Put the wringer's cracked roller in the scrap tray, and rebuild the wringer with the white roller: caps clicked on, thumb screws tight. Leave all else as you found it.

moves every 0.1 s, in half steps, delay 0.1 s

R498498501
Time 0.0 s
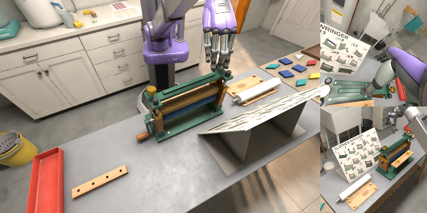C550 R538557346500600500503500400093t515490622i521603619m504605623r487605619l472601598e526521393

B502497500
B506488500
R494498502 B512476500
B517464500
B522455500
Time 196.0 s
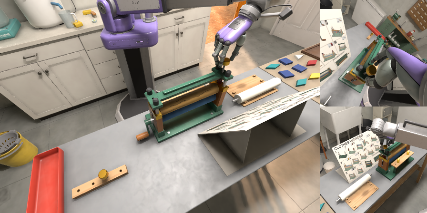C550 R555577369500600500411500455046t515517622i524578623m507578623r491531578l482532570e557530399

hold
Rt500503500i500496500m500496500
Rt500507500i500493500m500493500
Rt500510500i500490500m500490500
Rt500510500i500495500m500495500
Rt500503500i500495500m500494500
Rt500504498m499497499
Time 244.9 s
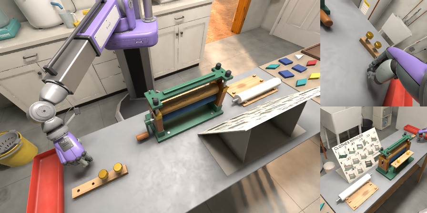C550 R419636302500600501565500424010t515535622i524559622m506561623r492528563l483531556e403580345

R499512503
R499510503
R498510501
R498508501
hold
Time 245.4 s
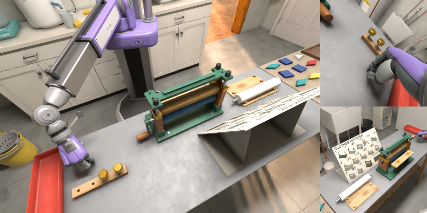C550 R419640302500600500565500424010t515535622i524559622m506561623r492529563l483531556e403584345

hold
hold
R501500502
hold
R501500502
R501500502
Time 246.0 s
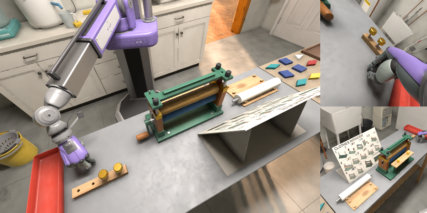C550 R419640302500600500565500424010t515535622i524559622m506561623r492529563l483531556e403585345

hold
hold
Rt500512496m500491496
hold
Rt500509497i499496499m500493497
Rt500503499i500499500m500498499
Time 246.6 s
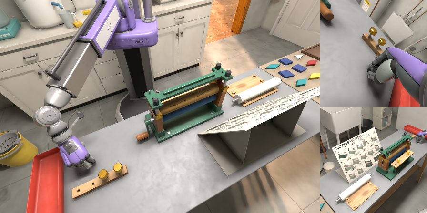C550 R419641302500600500565500424011t515534622i524559622m507561623r492528563l483531556e403585345

Rt501500500i500501500m499500500r500500501
Rt500499500i500501500m499501500r500500501
Ri500501500m500501500r500500499
Rt500499500i500501500r500500499
Rt500497500i500504500m500503500r499500500l500500501
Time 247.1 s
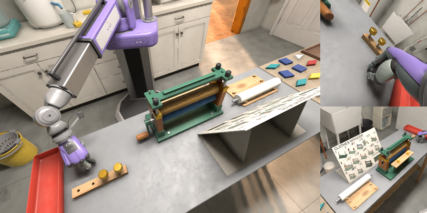C550 R419641302500600500565500424014t515532622i524560622m506563623r492528564l483531556e403585345

Rt500493499i500508500m500507499r500500503l500500502
Rt500491499i500512500m500509499r500501506l500499506
Rt500491500i500512501m500509500l500500510
Ri500507500m500505500r499502509l500500505
Ri500502500l500502508
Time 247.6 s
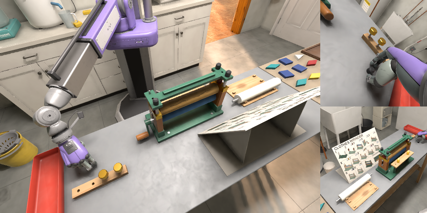C550 R419641302500600500565500424037t515522622i524574623m506574623r492529571l482531564e403585345

Rr499502505
Rr500501503l500501502
Rl500501502
hold
Rl500500502
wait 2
R500488500t500499500i500501500m500501500
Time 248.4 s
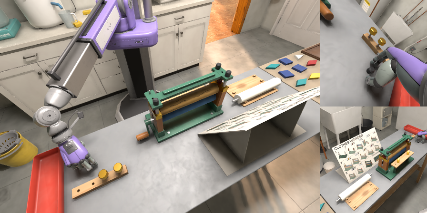C550 R419641302500600500565500424039t515520622i524575623m506575623r492531578l482532570e403585345

R500474500
R501454502
R501438502
R501430502
R503426501
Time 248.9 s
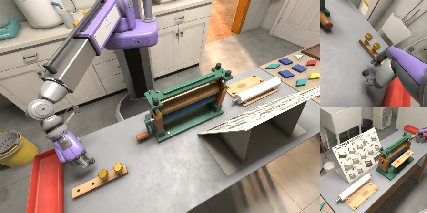C550 R419629302500600500565500424041t515519622i524576623m506576623r492531578l482532570e404575345

R508420505500498500500
R516410509500496500500
R525400514500492500500
R532394516502490499500
R536394522502490499500
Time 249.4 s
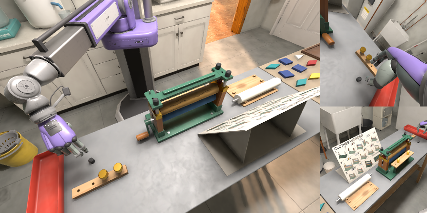C550 R423608304500600500568500427041t515519622i524576623m506576623r492531578l482532570e406559346

R538398526499490498500
R539396530499488498500
R539394528500488500500
R547400527502488499500
R560412528502486499500
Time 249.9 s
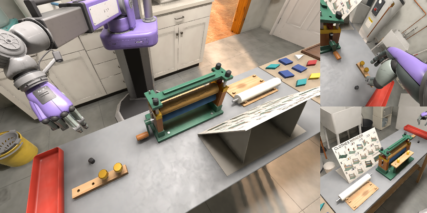C550 R435579311499600500575501434041t515519622i524576623m506576623r492531578l482532570e415533351

R579442534501482497500
R598472538499480498500
R607492540500478500500
R611500539500478500500
R609500538501480497500
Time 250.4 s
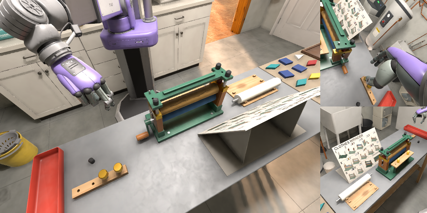C550 R457571320499600500585501447041t515519622i524576623m506576623r492531578l482532570e430526355

R608496536501480497500
R603494534501480497500
R598496531500480500500
R579508528500484500500
R558522523499488498500
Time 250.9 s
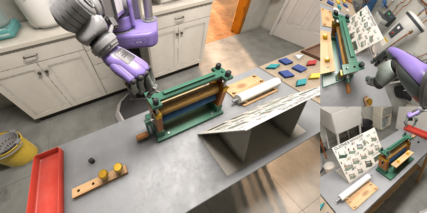C550 R485572329499600500593501464041t515519622i524576623m506576623r492531578l482532570e454526359

R531538514
R511546506
R501540502
R498526501
R498518501500498500500
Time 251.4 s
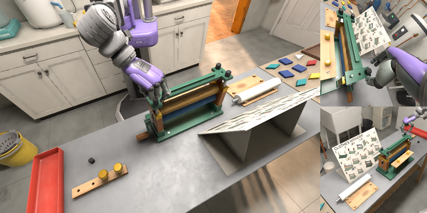C550 R490581330500600500594500466041t515519622i524576623m506576623r492531578l482532570e458534361

R496514501
R497512503
R497510503
R497506503
hold
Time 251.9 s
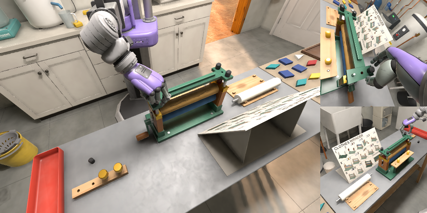C550 R490585330500600500594500467041t515519622i524576623m506576623r492531578l482532570e457538360

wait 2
Rt500504500i500497500m500497500
Rt500506500i500495500m500495500
hold
Rt500505500i500495500m500495500
Rt500504500i500495500m500495500
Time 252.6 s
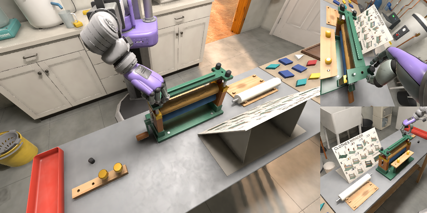C550 R490585330500600500594500467031t515525622i524571623m506571623r492531578l482532570e457538361

Rt500504500i500495500m500495500
Rt500505500i500495500m500495500
Rt500505500i500495500m500495500
Rt500505499i500495499m500495500
Rt500505500i500495499m500501500
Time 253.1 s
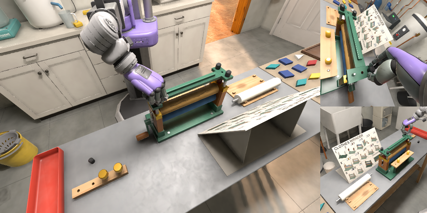C550 R490585330500600500594500467017t515532622i524563623m506564623r492531578l482532570e457538361

Rt500504500i500501500m500501500
Rt500504499i499499500m500496499r500500499
Rt501511495i498494499m500491497r500499496l501500497
Rt501513494i498491498m499490496l501499496
Ri499492498m499492497r500499496l502499496
Rt501514495i499491498m499491497r500499496l501499496
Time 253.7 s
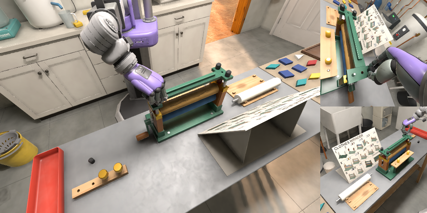C550 R490585330500600500594500467012t516535621i523562623m506562623r492530575l483532567e457538361

Rm500491497r500499496l501499496
Rr500499496l501499496
Rr500499496l501500496
R498496501t501517493i499491498m500490496r500499496
R498494501r500499496l500500498
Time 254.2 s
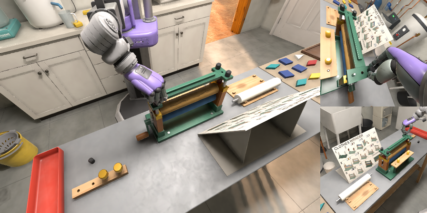C550 R490585330500600500594501467011t515535622i524561623m506562623r492529569l484531560e457538361

R498492501t501518493r500499496l500500498
R499490503t502519492m499490496r500500496
R499490503t502520491i498491497m499489495l500501499
R499488503r500500497
R499486503r500500497
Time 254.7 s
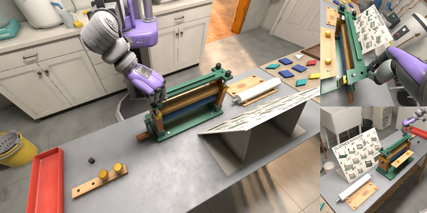C550 R490585330499600500594501467011t516535622i524561622m506561623r492528565l483531557e458537361

R497484503
hold
hold
R499498503
hold
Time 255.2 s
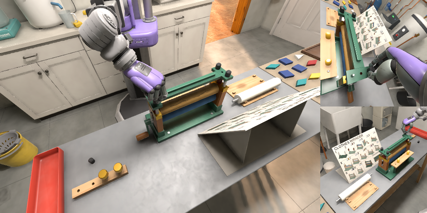C550 R490583331500600500594500467011t516535621i524561622m506562623r492528564l483531556e458536361

hold
R498490501
R498484501
R498480501
R498478501
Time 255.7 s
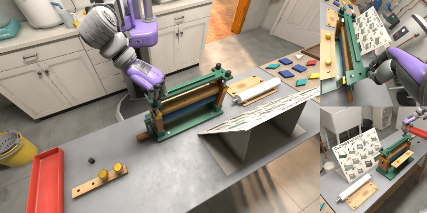C550 R490581331500600500594501467011t516535621i524561622m506562623r492528564l483531556e458535361

R497468499
R493462498500502500500
R469466492500508500500t501519492r500501499
R440476484500516500500
R416484476499522498500
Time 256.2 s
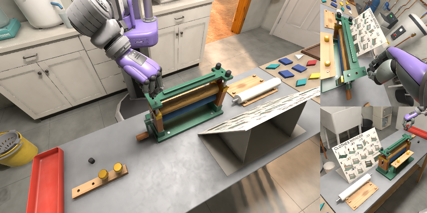C550 R486573329499600500593501463011t516535621i524561622m506562623r492529564l483531557e456528360

R404490473499524498500
R396496469500526500500
R391504467500528500500
R391516467498528501500
R397528466498526501500
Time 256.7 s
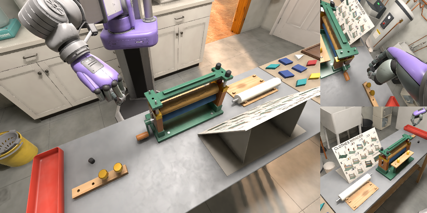C550 R461573321501600500582499443011t515535621i524561622m506562623r492529564l483531557e437527358

R411552470501522502500
R426576475501518502500
R442592477499514503500
R455594477498514501500
R458598475498514501500
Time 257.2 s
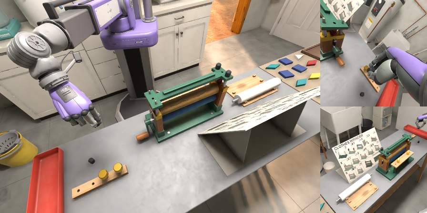C550 R441590313501600500571500430011t515535621i524561622m506562623r492529564l483531557e422540355

R460600475498512501500
R469592480499510503500
R478586487501508502500
R487578494
R490574497498502501500
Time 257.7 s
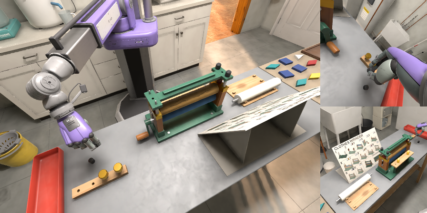C550 R433615308500600501564500424011t515535621i524561622m506562623r492529564l483531557e416561351

R490576502
R491578504
R493570505
R498556505
R500538504
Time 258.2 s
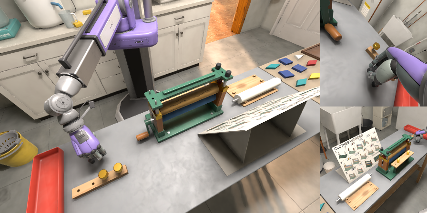C550 R431635308500600500564500423011t515535621i524561622m506562623r492529564l483531557e414580351

R499522503
R499512503
R499510503
R501510502
R501508502
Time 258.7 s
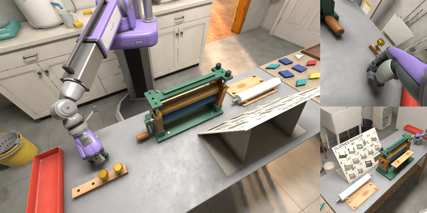C550 R431640308500600500564500423011t515535621i524561622m506562623r492529564l483531557e414584351

hold
hold
R498500501t501514495i498492498m500491496
Rt500505499i499497500m500497499
Rt500499500i500501500m500501500r500499500
Rr500500501
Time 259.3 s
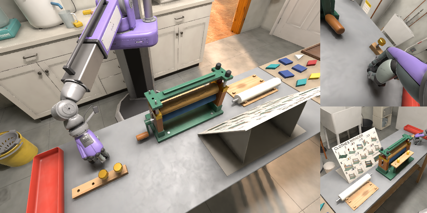C550 R432641308500600500564500423012t515534622i524562623m506562623r492529564l483531557e414585351

Ri500501500m500501500r500501500
Rt500499500r500500499
Rt500497500i500504500m500503500r500500499
Rt500491500i500511500m500507500r500500503l500500503
Rt500489500i500512499m500510499r499500503l500500504
Rt500490500i500509499m500508499r499501509l499500509
Ri500504500m500505500l500500505
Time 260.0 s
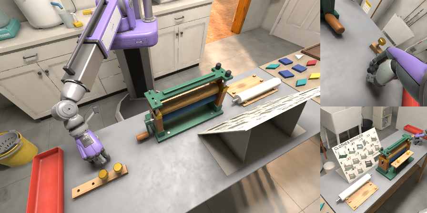C550 R431641308500600500564500423031t515526622i524572623m506571623r492529567l483531559e414585351

Ri499500500r499502506l500501508
Rr500502504l500501506
Ri500499500r500501503l500500504
Rl500501502
Rl500501502
